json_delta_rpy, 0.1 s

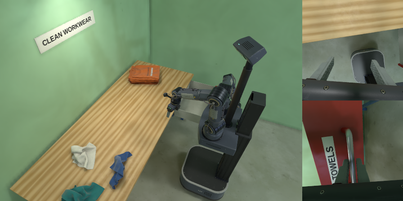R 96 -469 692, 93 0 -36, -36 0 -93, 15. L 390 181 1090, 17 -5 -98, -26 -97 0, 80. Base. Camera 96 1198 2184, 31 -67 -68, -91 -41 -1

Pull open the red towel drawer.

{"right": {"position": {"x": 0.4, "y": 0.2, "z": -0.2}, "grip": 0.10}}
